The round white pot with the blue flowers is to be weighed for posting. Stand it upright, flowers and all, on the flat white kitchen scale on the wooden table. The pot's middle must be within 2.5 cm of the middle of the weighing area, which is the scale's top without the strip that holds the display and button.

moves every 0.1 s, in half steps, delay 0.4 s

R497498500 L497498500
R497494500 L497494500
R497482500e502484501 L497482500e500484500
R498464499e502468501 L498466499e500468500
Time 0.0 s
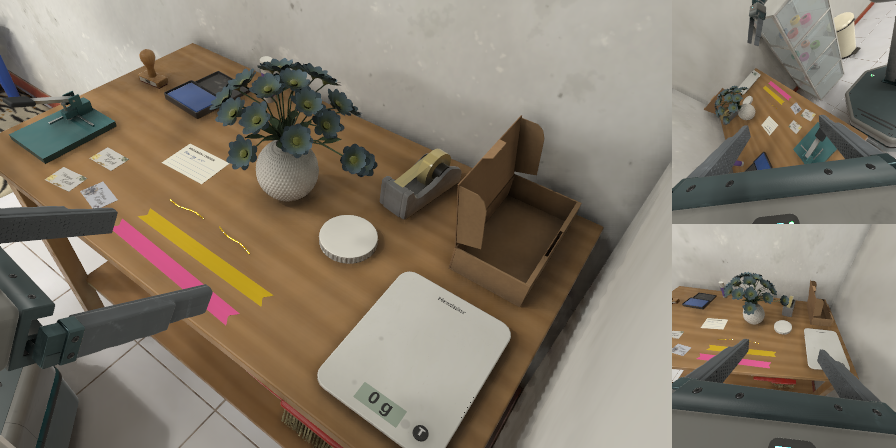C546 R464588328554555563576501435128e378504233 L370579459552559438415543469128e271594495

R498446499e500450503 L498448499e502452501
R498440499e500442503 L498440499e503446502
R497440500e500442503 L497440500e504446501
R497442500e500444503 L497442500e503446500
R498446499e502448501 L497448500e500450500
R497450498e503452500 L498450499e498452499
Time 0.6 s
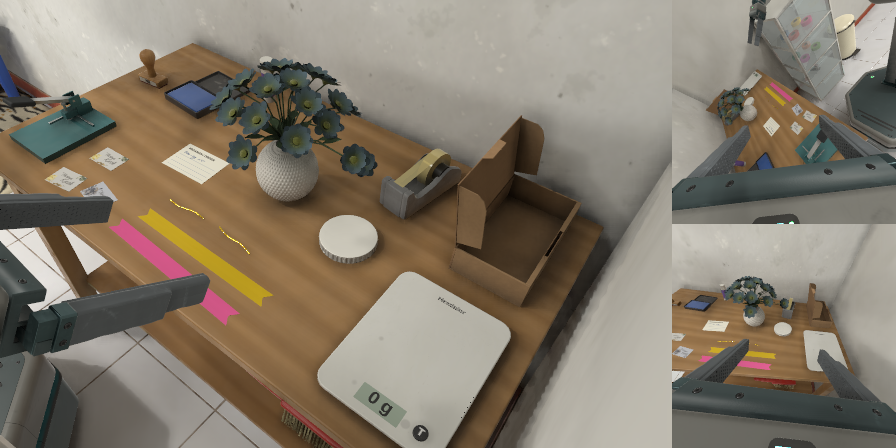C546 R464583328554556563576501435128e378499233 L370574459552559438415543469128e271590496

R498446499e503450500 L498448499e500450500
R497446500e503450500 L497448498e500450500
R497450500e504454498 L496452499e498454499
R497464500e508468496 L497466500e495462496
Re508484496 L497480500
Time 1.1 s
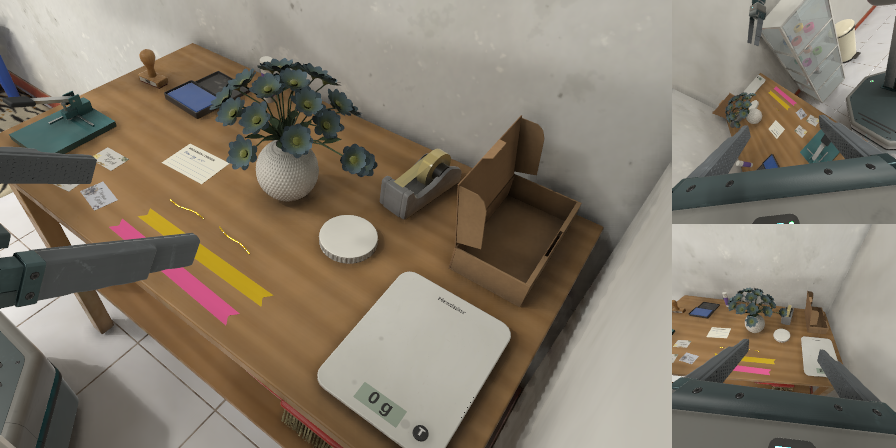C546 R464571328554556563576501435128e378487234 L370562459552559438415543469128e271578496

hold
hold
L497498500
R496496499
hold
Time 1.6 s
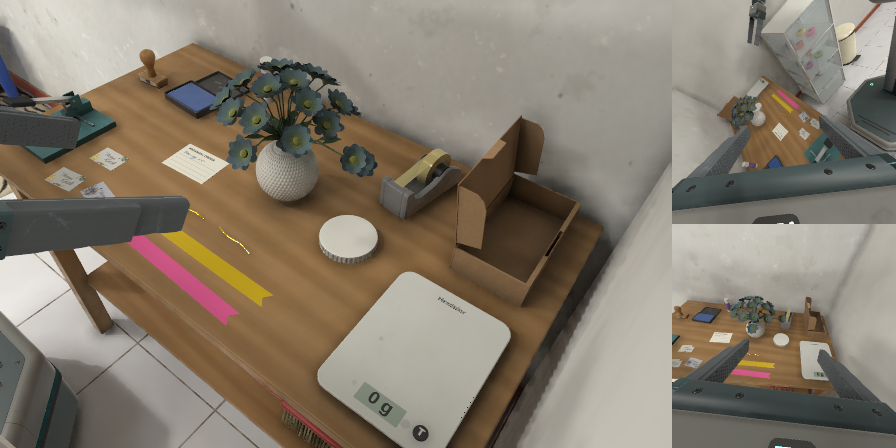C546 R464562328554555563576501435128e378479233 L370553459552559438415543469128e271569496

R500504507500502500500
R508524530501506498500
R518548557503512500500e581570504
R523570581504516498500
R524580594506518499500
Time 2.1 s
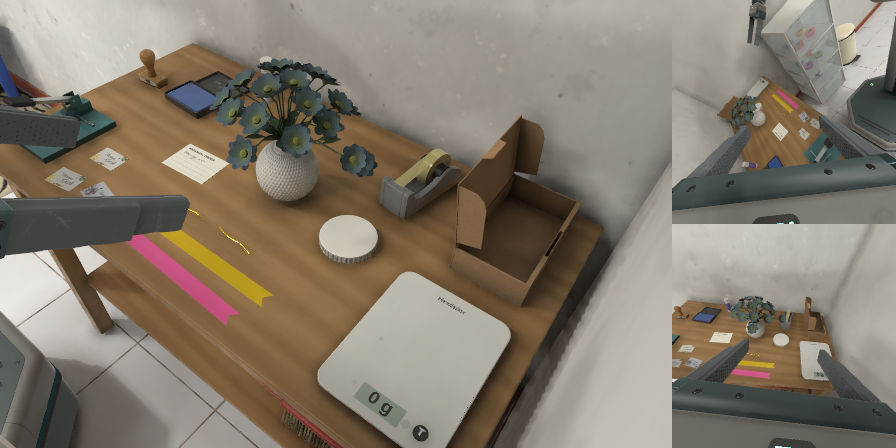C546 R464562328554556563576501435128e378479233 L370553459552559438415543469128e270569496

R517586599506518499500
R512586600504518498500
R507586599505516496500
R503586601505514496500
R499586600506514495500
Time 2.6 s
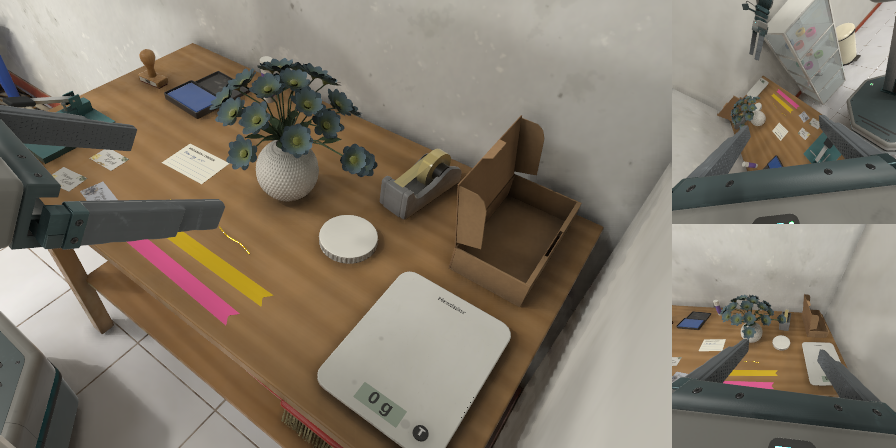C546 R468576342560554559569503428128e395495234 L371553459552559438415543469128e271569496

R496588601505512494500
R495588600505510494500
R492588600505508494500
R490588599506508492500
R490588599507506490500
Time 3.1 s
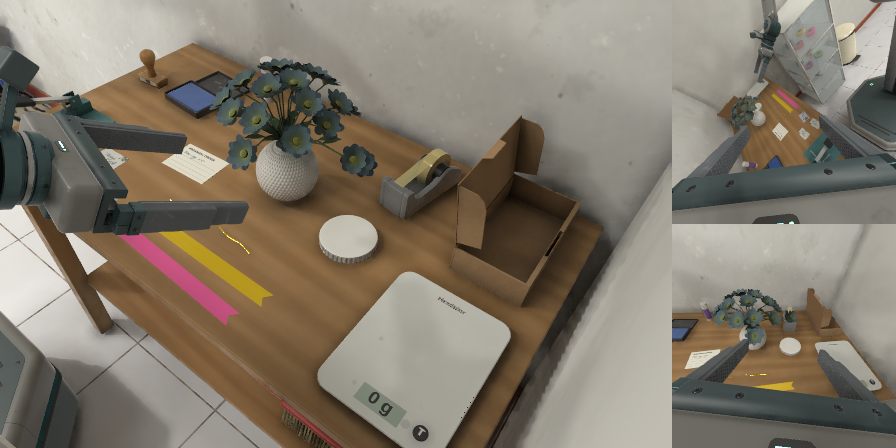C546 R470595364568550554560504420128e425518251 L370553459552559438415543469128e270569496

R490588599507504487500e549592654
R495580593507500483500e533584642
R503560578505496479500e516572611
R509540559505494479500e506554573
R507518532502494487500
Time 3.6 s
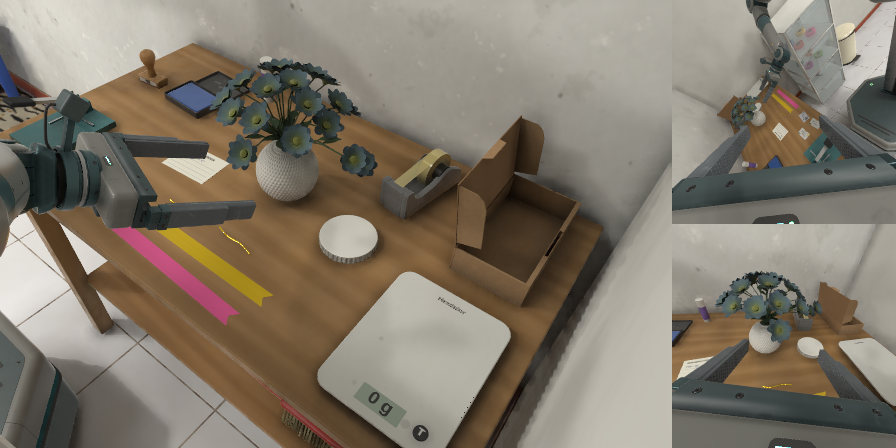C546 R469615386574543552556504417128e446536284 L370553459552559438415543469128e270569496

R503506512
hold
hold
hold
hold
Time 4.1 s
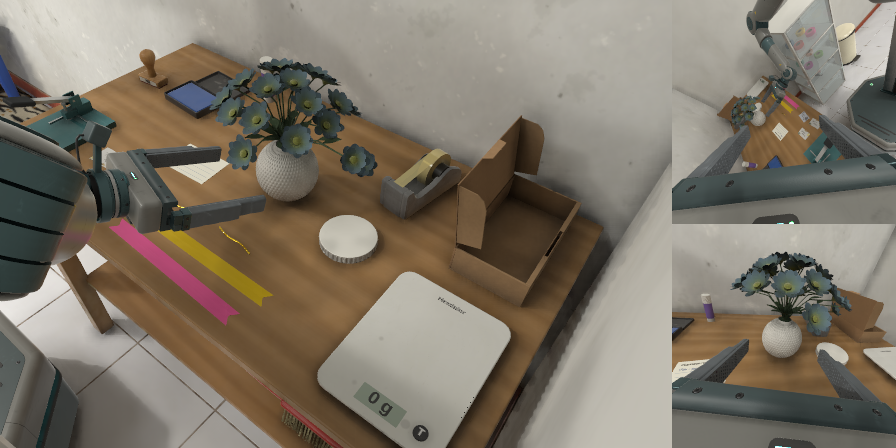C546 R470626400577531556558500419128e450550306 L370553459552559438415543469128e270569496

hold
R496494499
hold
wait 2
R524508518
R551520535
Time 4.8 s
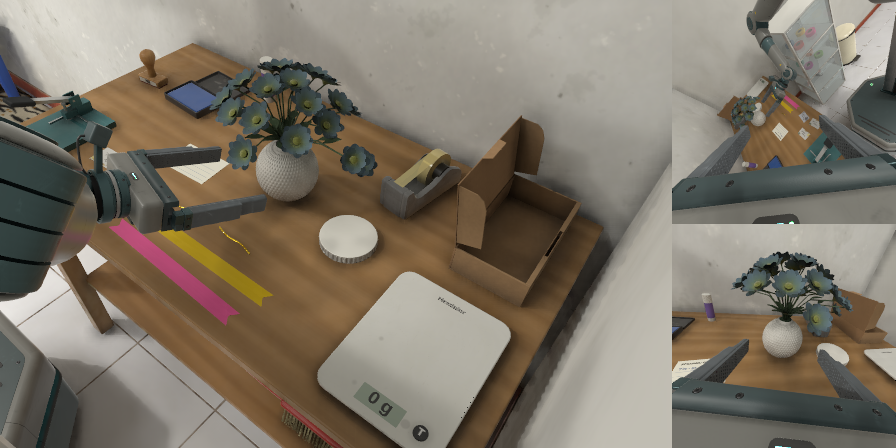C546 R470626400577531556559500419128e450550306 L370553459552559438415543469128e270569496

R573530550
R578532556
R576530552e504510552
R567524548e504508552
R554518539
R538514530
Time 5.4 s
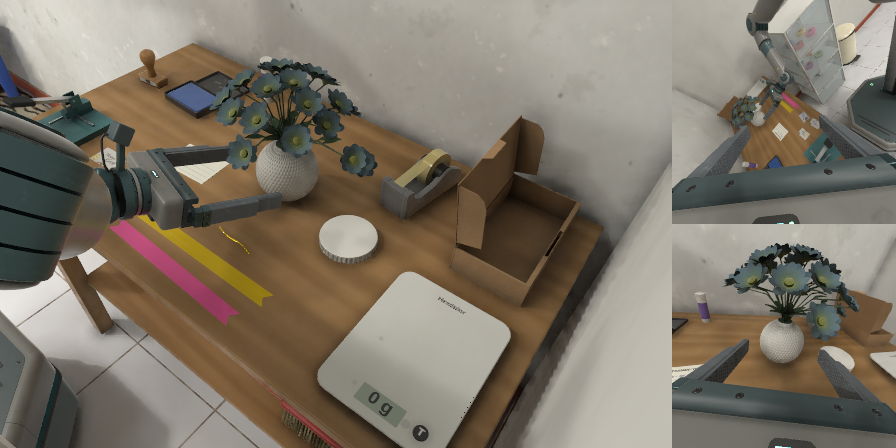C546 R477629405577531556559500419128e450551310 L370553459552559438415543469128e270569496

R522506518
hold
R500498500
R498498499500500500460
R498498499500500500460
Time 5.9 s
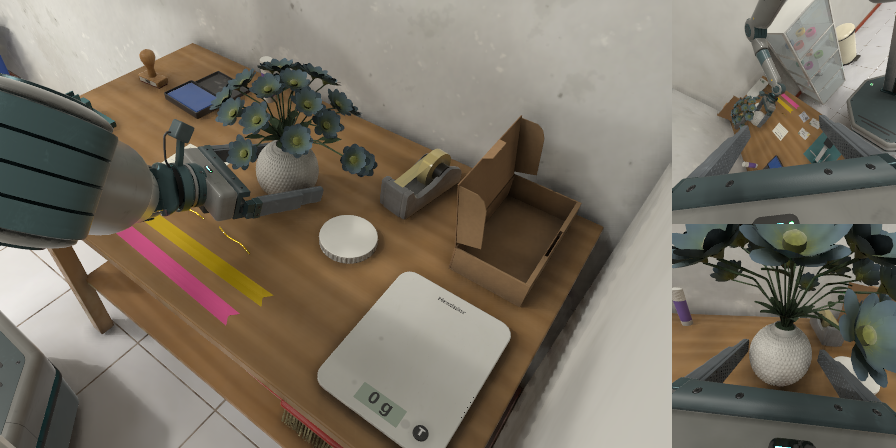C546 R491635415577531556559500419128e451553319 L370553459552559438415543469128e270569496

R498498499500500500462
hold
R498494499
R498480499
R498460499
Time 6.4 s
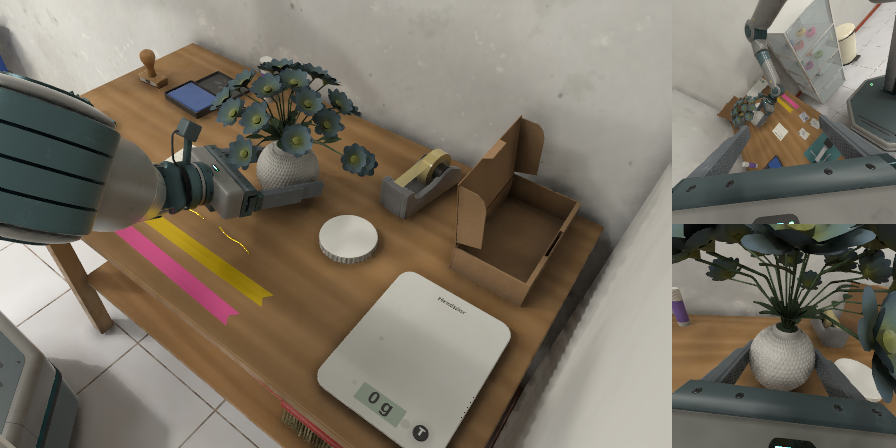C546 R492636416577531556559500419096e451554320 L370553459552559438415543469128e270569496

R497434500
R497420500
R497438500
hold
R497488500
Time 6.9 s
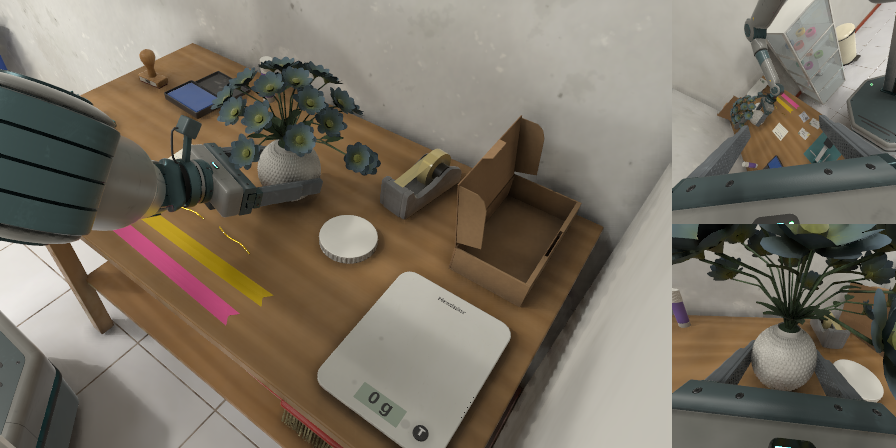C546 R492634416577532556559500419096e451552318 L371553459552559438415543469128e270569496

hold
R498494499
hold
hold
R513496475501506498500
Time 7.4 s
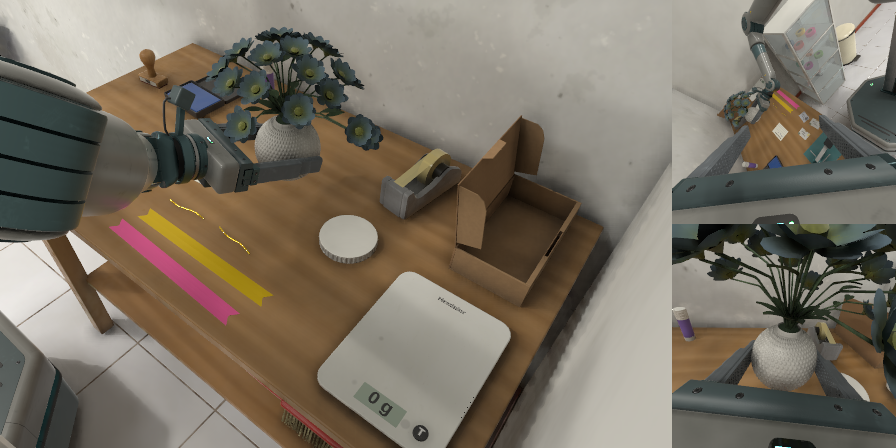C546 R492623416577532556559500419096e452547314 L370553459552559438415543469128e270569496

R530494448500514497500e500490483
R549494415498522499500e498488469
R559490397500528500500e496484460
R567490383500532500500e494486456
R571490378500534500500e495486459
R572490377500536497500e495484462
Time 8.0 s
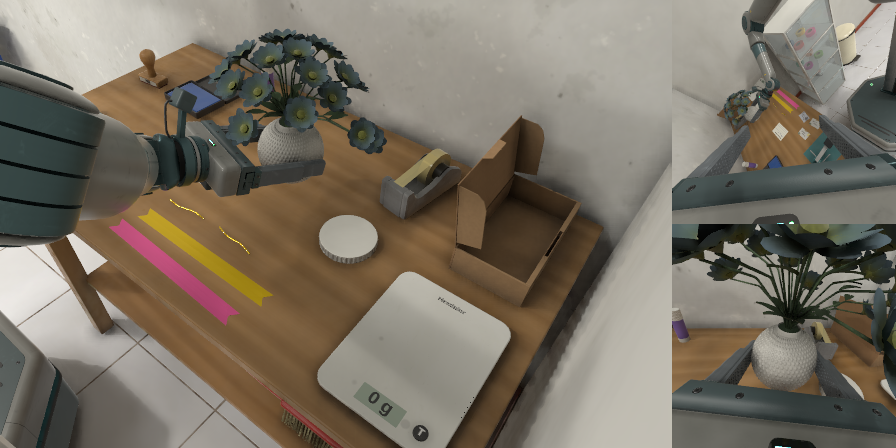C546 R494623412579531553556500417096e452547313 L370553459552559438415543469128e270569496

R572490377500538500500
R572490377500538500500
R573490375500540500500
R572492377501540498500
R570496375500540497500
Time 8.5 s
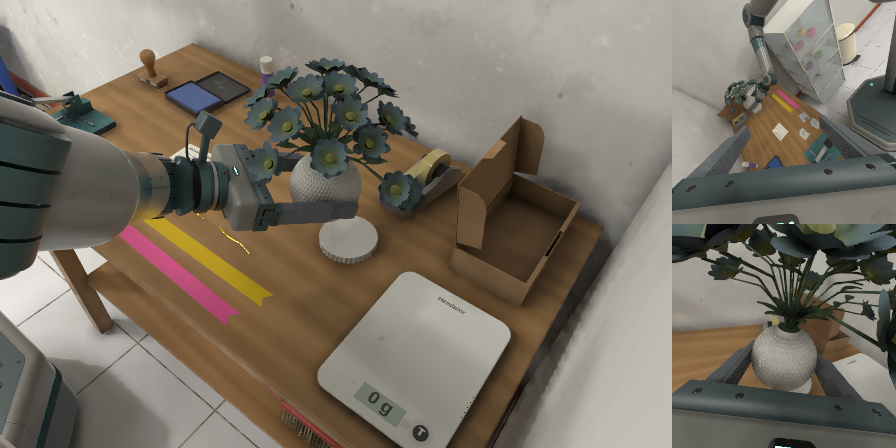C546 R509622388589531534536500407096e451543303 L370553459552559438415543469128e270569496

R568502382498536499500
R565506386500534500500e500500500
R557512398500530500500e501504506
R548520414500524500500e502508511
R535528434500516500500
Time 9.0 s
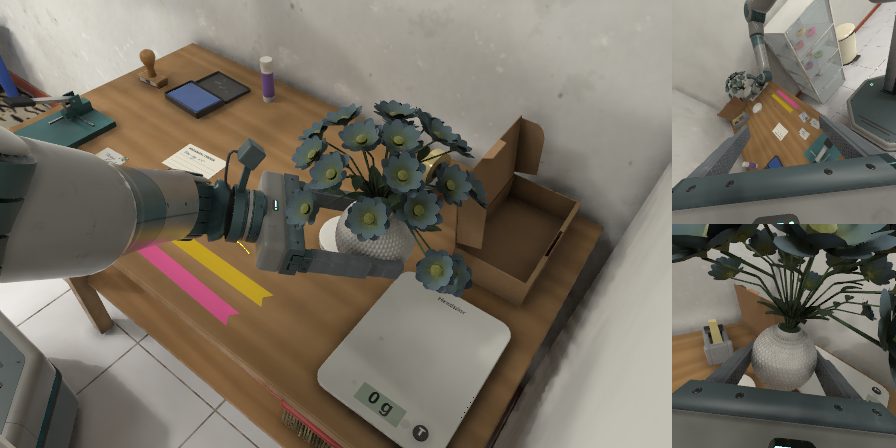C546 R526621361595531507507500400096e450541296 L370553459552559438415543469128e270569496

R526534454
R513532475
R505526486
R499514494
hold
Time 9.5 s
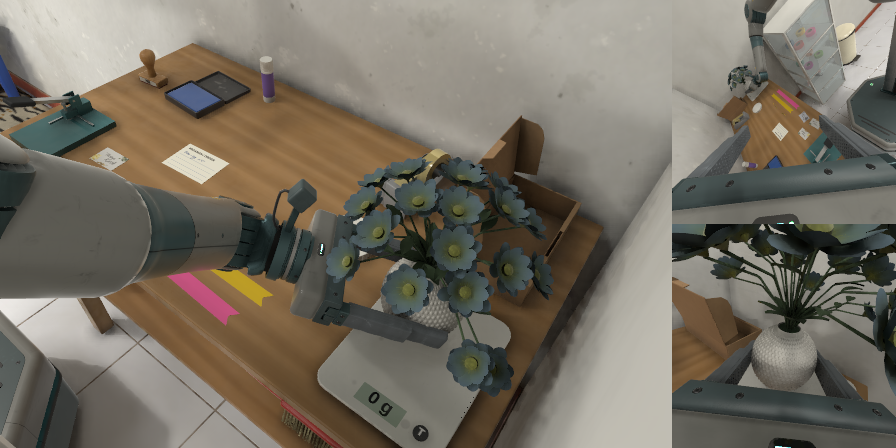C546 R539625340594531487486500401096e449542296 L371553459552559438415543469128e270569496

hold
hold
hold
hold
R498496503
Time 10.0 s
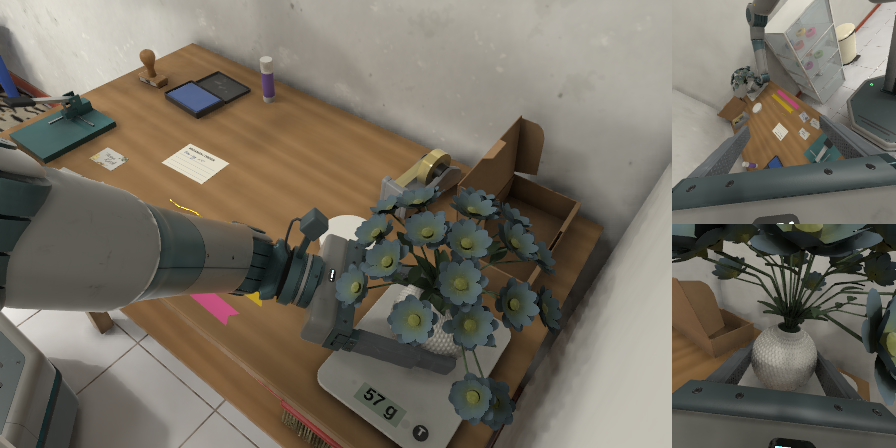C546 R541631337594531486485500401096e449545298 L370553459552559438415543469128e270569496

hold
hold
R497496500498500499531
hold
hold
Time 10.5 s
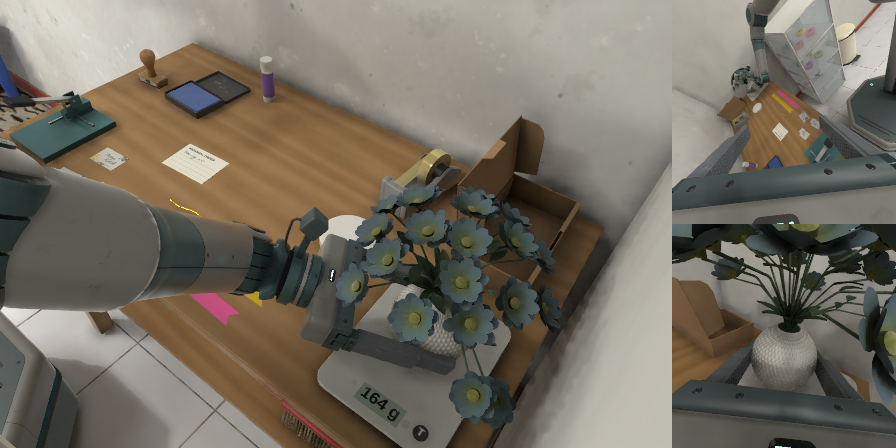C546 R541631337594531486485500401096e449545298 L370553459552559438415543469128e270569496

R498498499
R484492501
R458484507
R427472512
R403464514
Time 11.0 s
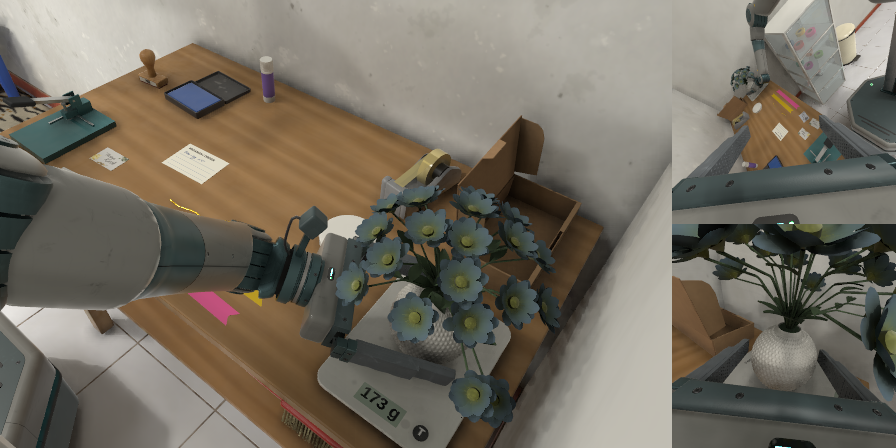C546 R541631337594531486485500401127e449545299 L370553459552559438415543469128e270569496

R389460516
R384460517
R387460517e498488486
R395464516e500488493
R420470511
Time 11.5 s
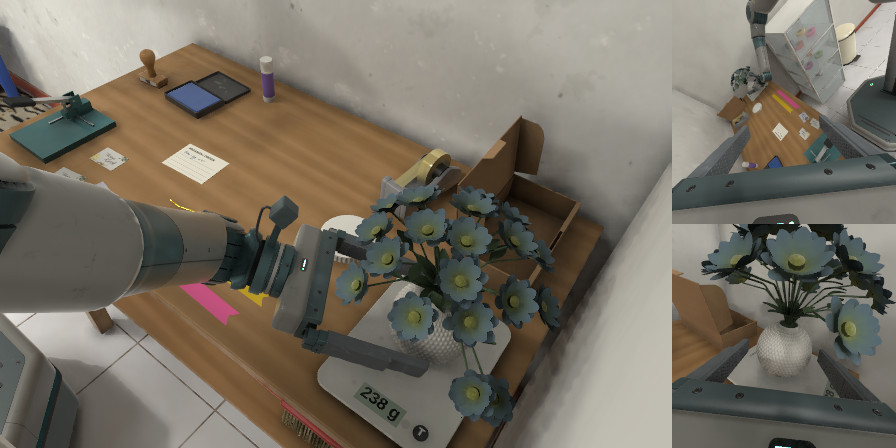C546 R531628339594531486485500401127e449543295 L370553459552559438415543469128e270569496

R452482505500502500500
hold
hold
hold
hold
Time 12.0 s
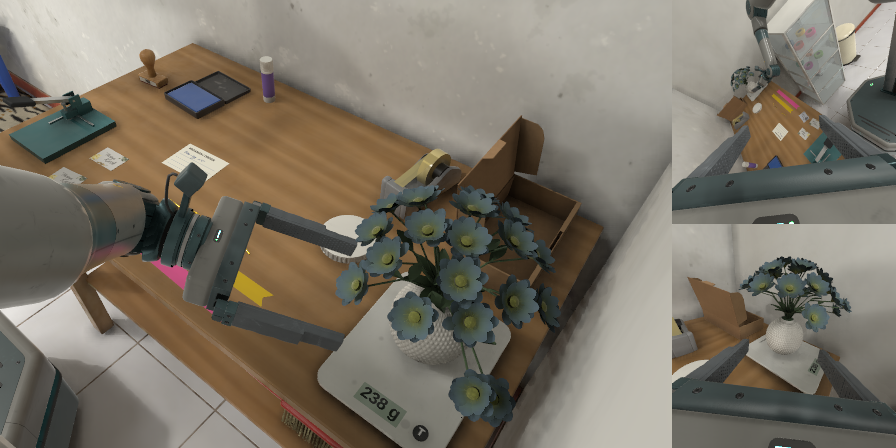C546 R508620342594531486486500401127e448540290 L370553459552559438415543469128e270569496

hold
hold
hold
hold
hold
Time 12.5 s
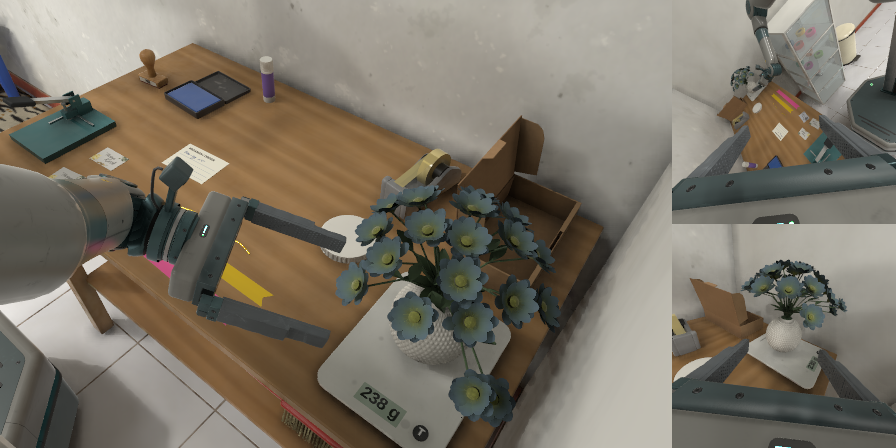C546 R506619342594531485485500401127e448540290 L371553459552559438415543469128e270569496

hold
hold
hold
hold
hold
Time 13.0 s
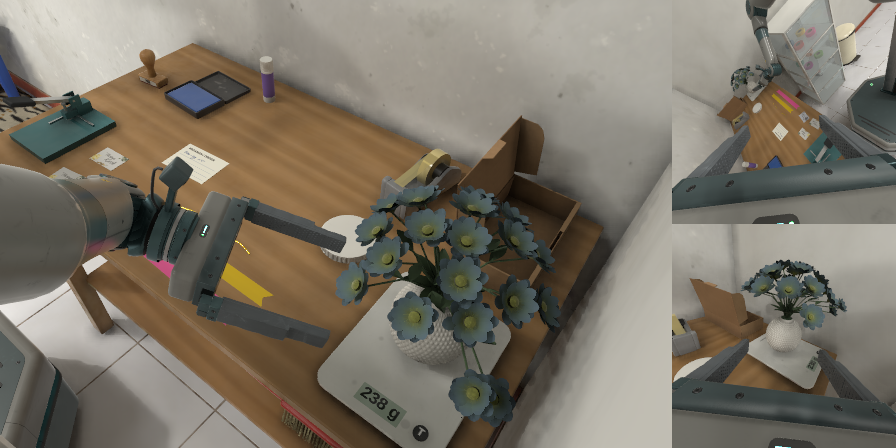C546 R506619342594531485485500401127e448540290 L370553459552559438415543469128e270569496

done
